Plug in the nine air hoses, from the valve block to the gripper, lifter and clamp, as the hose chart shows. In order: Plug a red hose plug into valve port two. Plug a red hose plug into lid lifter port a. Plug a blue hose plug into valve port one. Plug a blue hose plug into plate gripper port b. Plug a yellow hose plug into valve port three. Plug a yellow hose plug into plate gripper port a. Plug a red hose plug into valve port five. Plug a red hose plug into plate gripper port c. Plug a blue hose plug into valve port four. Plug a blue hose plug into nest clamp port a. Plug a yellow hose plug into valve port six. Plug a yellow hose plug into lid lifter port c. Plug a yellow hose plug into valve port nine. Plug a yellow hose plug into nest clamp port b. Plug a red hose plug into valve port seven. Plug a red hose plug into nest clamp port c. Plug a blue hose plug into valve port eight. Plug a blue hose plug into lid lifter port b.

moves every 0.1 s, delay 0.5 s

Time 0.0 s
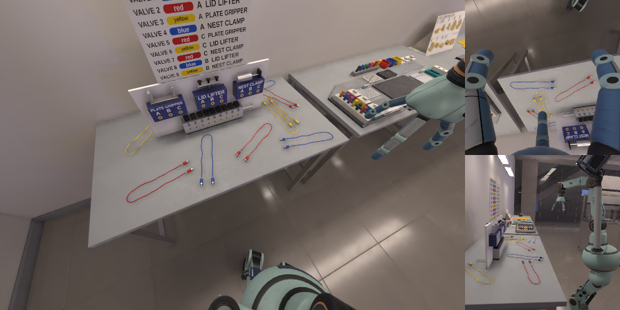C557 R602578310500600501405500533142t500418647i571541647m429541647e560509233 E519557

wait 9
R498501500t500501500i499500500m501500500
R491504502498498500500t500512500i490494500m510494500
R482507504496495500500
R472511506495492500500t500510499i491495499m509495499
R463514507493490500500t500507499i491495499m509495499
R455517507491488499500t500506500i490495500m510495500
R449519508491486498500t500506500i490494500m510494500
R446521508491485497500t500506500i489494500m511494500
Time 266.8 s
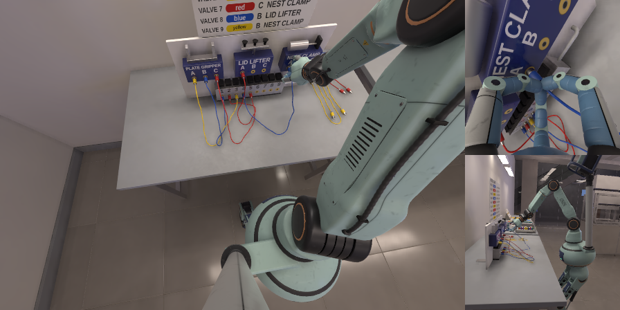C568 R566626393491567573508574433001t500491631i508502634m492502634e559518292 E491568

R500500501m497502501
Ri500500501m500500501
hold
hold
hold
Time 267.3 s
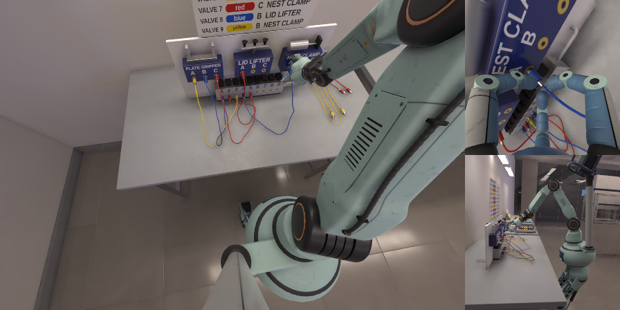C568 R566626393491567573508574433019t500482633i515508632m485509632e559518292 E491568

R500500501
R500499500
R500497499
R501495496
R501492494
R501490492
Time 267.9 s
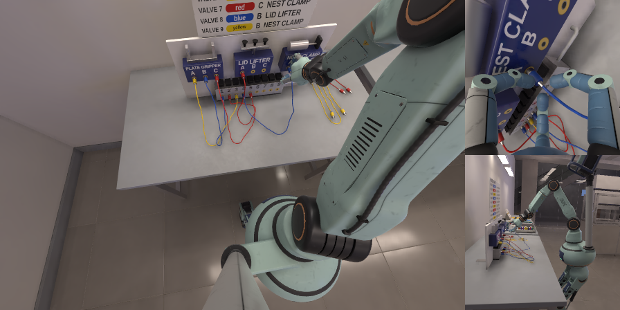C568 R566626393491567573508574433025t500479633i517510633m483510633e559518292 E491568

R501490491
R501492493
R501497496
hold
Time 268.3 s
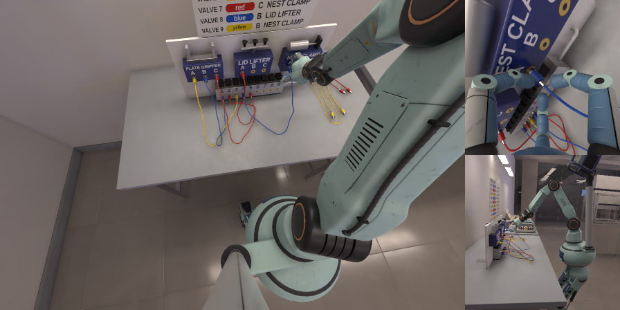C568 R566624393491567573508574433025t500479633i517510633m483510633e558517291 E491568

hold
hold
R502496491
R505493480
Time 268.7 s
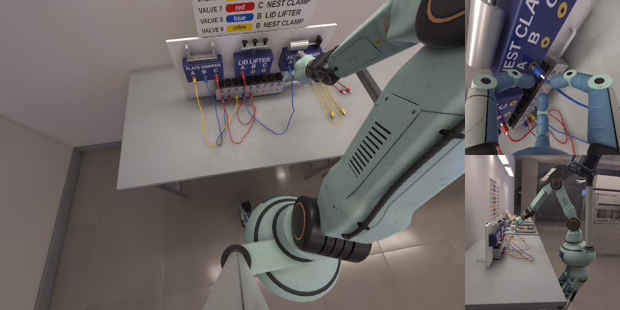C568 R567620389491567574508574433025t500479633i517510633m483510633e558514286 E491568

R509493470500501500500
R515498467498501501500
R529509474496502502500
R542519487494503502500
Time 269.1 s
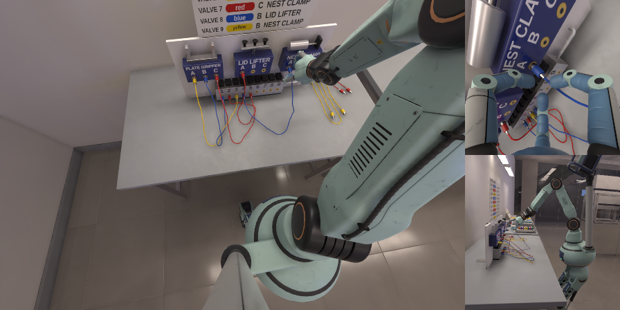C568 R567620388491567573508574433025t500479633i517510633m483510633e558514286 E491568

R547525506493502502500
R546526522494501502500
R544525530495500501500
R540523535496499500500
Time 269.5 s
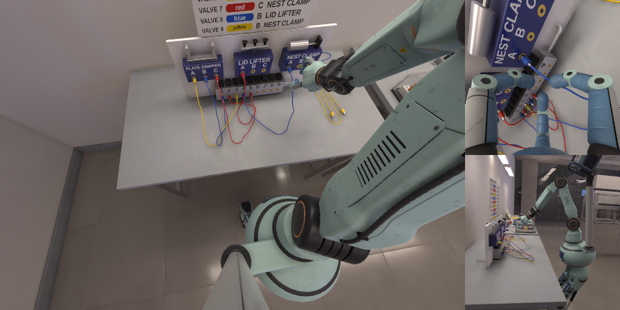C568 R573618376492568573507573432025t500479633i517510633m483510633e558510278 E491568

R537522540497498498500
R533521544498497497500
R526520542499496497500
R519520538499496497500
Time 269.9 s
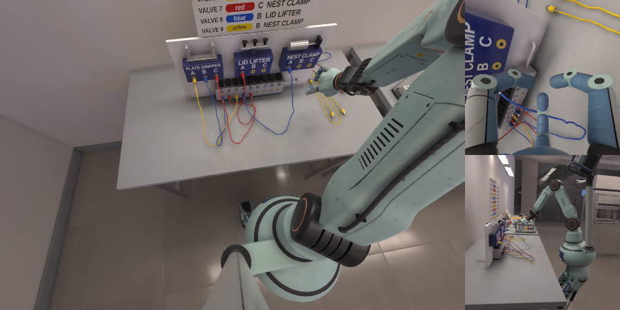C568 R592629380491574566503567426025t500479633i517510633m483510633e568516287 E491568

R511519530500498497500
R506519524501499498500
R502515517
R500511510501500499500
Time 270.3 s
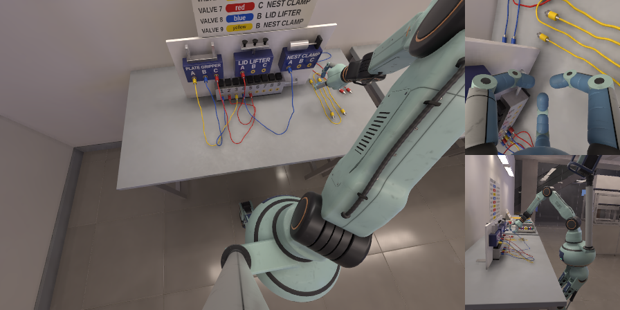C568 R608639397489578562507563422025t500479633i517510633m483510633e579530302 E491568

R499506505
hold
hold
hold
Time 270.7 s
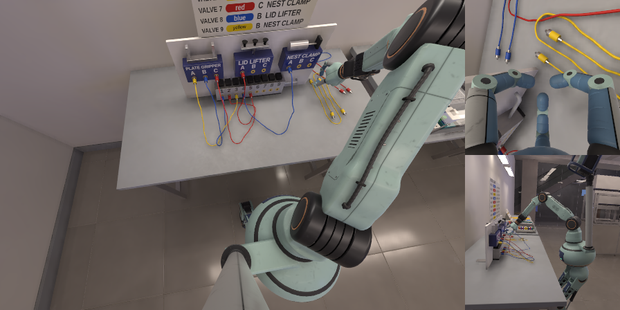C568 R613648409489579561512561422025t500479633i517510633m483510633e585543312 E491568

R500509508500498500500
R500518516499497500500
R500522519499497500500
R500520518500497500500
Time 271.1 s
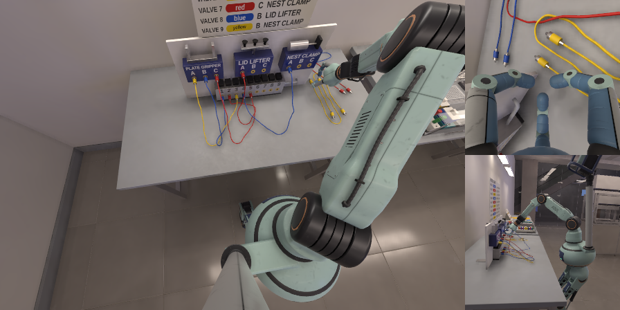C568 R613650411490579561512562422025t500479633i517510633m483510633e585546314 E491568

R499517513501498500500
R499512508
R500507504
R500506501
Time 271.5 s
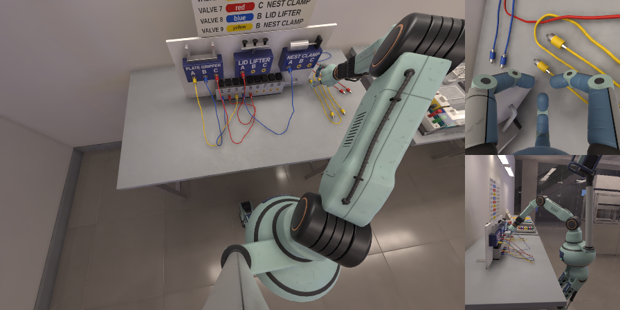C568 R613655415488579560515561422025t500479633i517510633m483510633e586551317 E491568

hold
hold
hold
hold
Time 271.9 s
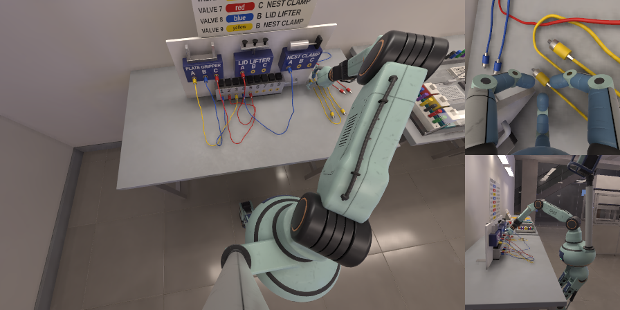C568 R612662420487579560516561423025t500479633i517510633m483510633e587560321 E491568

hold
hold
hold
hold
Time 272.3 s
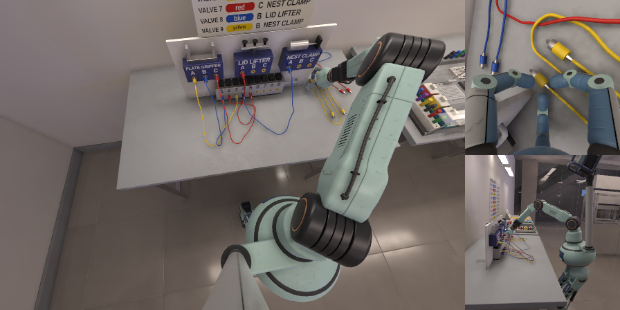C568 R612663420487579560517562423025t500479633i517510633m483510633e588561321 E491568

hold
hold
hold
R500501500500499500500
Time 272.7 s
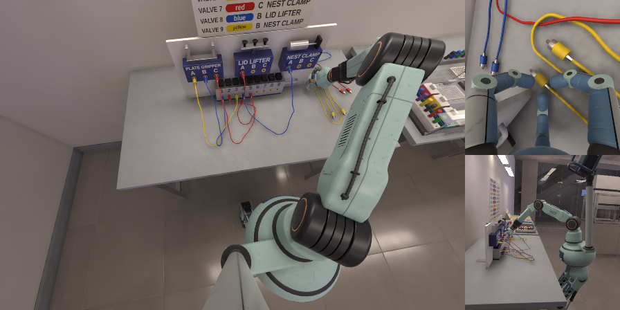C568 R612663420487579560516562423025t500479633i517510633m483510633e588561321 E491568

R500502500
R500504500500499499500
R500506500
R500507500
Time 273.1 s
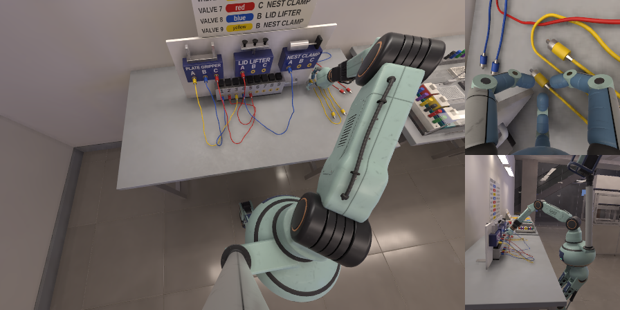C568 R612663420487579560516562423025t500479633i517510633m483510633e588561321 E491568

R500505500
Rt500506500i496499501m504498500
R499503501
Ri496499501m505498500
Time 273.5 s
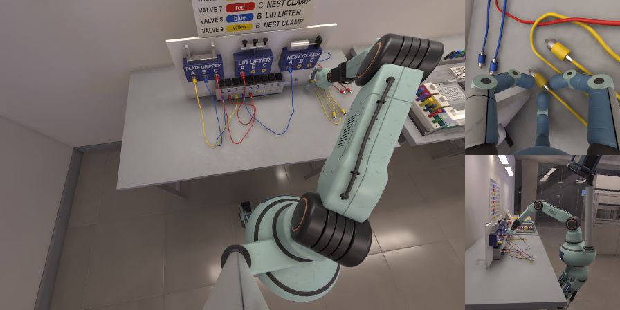C568 R612664420487579560518561423024t500479633i517510633m483510633e588562322 E491568

Rt500504500i495499500m505498500
Rt500499500i495499500m505498500
Ri495499500m505498500
Ri495498500m505498500
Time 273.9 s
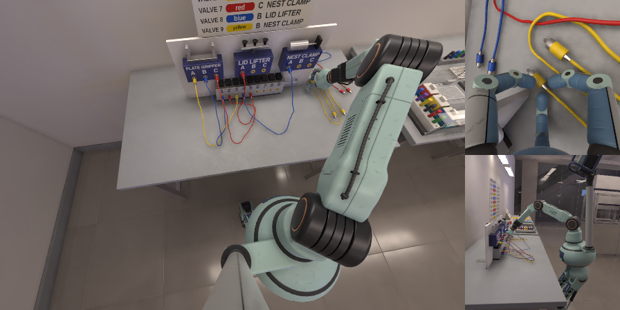C568 R613664420487579560518561423019t500482633i516507632m484508633e588562322 E491568

Rt500501499i498500499m502499499
Rt500505498i496499497m504498496
R500503500i495499497m505498496
Ri495499497
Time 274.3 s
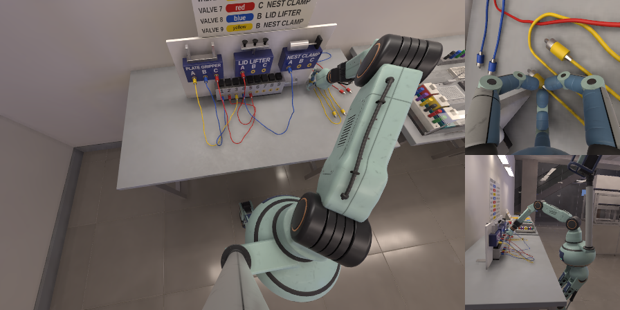C568 R613664420487579560518561423010t500485633i511505633m489506633e588562322 E491568

Rt500504498i494498496m505497496
Rt500504498m506497495
Rt500505498i493497495m507496495
hold
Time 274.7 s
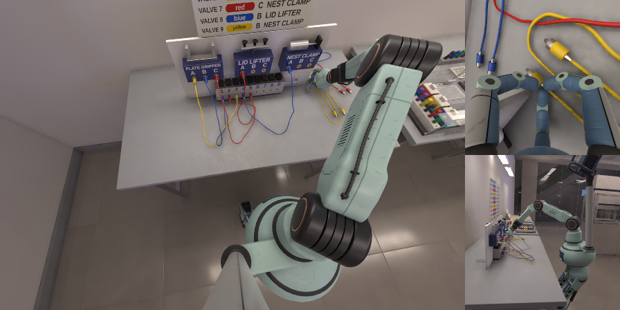C568 R613664420487579560518562423008t500485632i510504633m491505633e588562322 E491568

hold
hold
hold
hold
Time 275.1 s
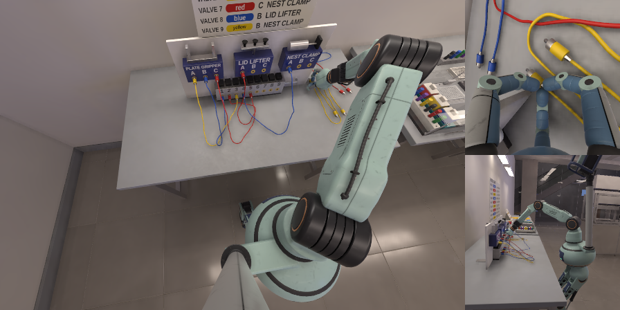C568 R613664420487579560518562423006t500487631i509504633m491505633e588562322 E491568

hold
Rt500502500i492498495m507497495
hold
Ri492498495m508497495
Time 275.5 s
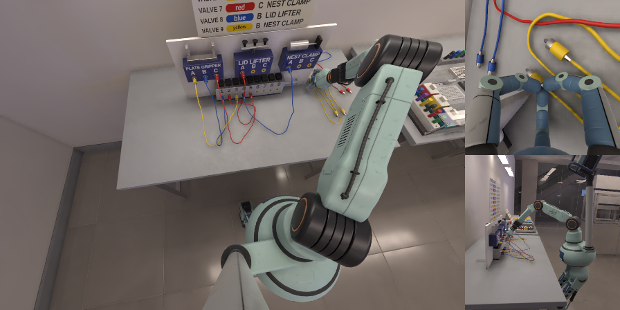C568 R613664420487579560518562423005t500489630i509504633m491505633e588562322 E491568

hold
R500500500t500502500
R500497500t500505498i488495491m512495491
R499495501i487495491m513495491
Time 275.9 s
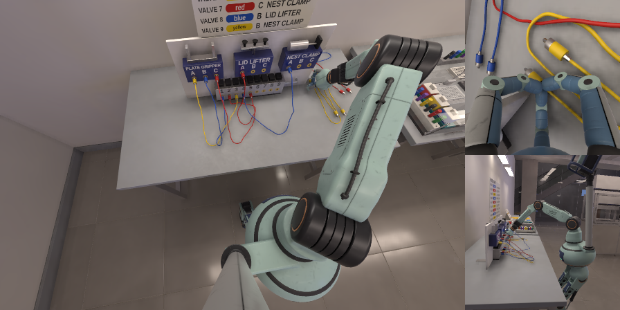C568 R613665420487579560518562423002t500491629i509503632m491503632e588562322 E491568

R499490501m513494490
R499486500t500505497i486495490
R500484494500500501500m514494490
R501484487499499502500
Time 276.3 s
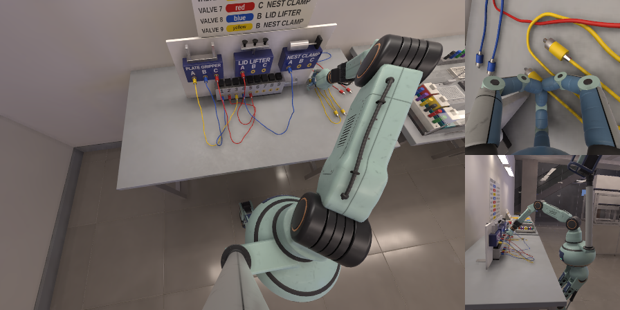C568 R613664420487579560518561423002t500492629i509503632m492503632e588562322 E491568

R501484478499500504500
R501485467500500505500t500506497i486494489m514494489
R499486457500501506500
R496489449501501508500
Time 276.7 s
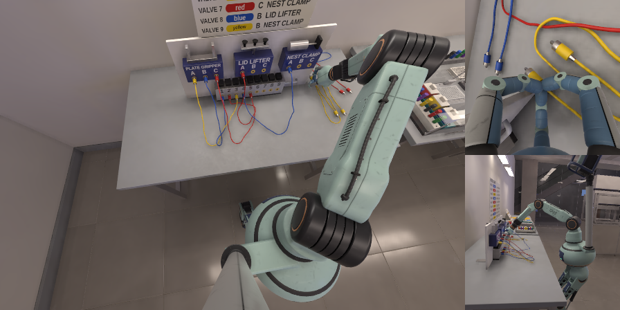C568 R612660420487579560518562423001t500492630i508502632m492503633e587560321 E491568

R490491445501501508500
R485491446501501508500
R478492448501501508500
R471493451501501509500
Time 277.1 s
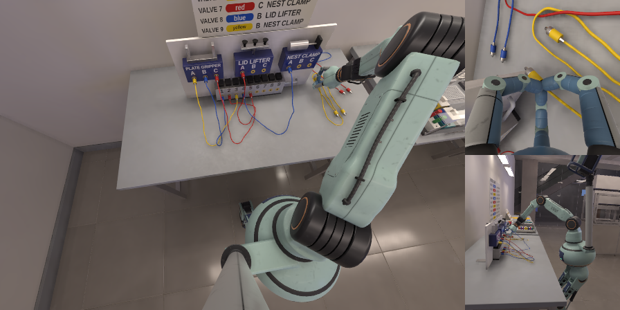C568 R612653408482578560514562423001t500492630i509502633m492503633e588550315 E491568

R464495456501501509500
R459497462501501508500
R454499467501501508500
R450500472501501509500
